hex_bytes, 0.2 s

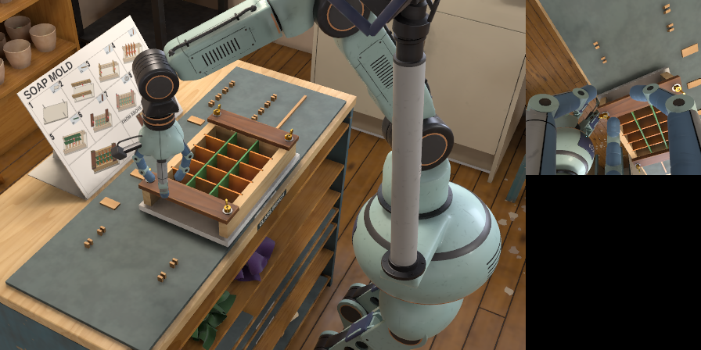R -187 931 1035, -2 100 1, -11 -1 99, 47, tips 0 -32 147, 27 16 146, -28 16 147. Base. Camera 1168, 1 66 75, 100 -1 0

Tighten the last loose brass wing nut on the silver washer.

79063D7DE800800800AB1800800800800800800800800800800800800
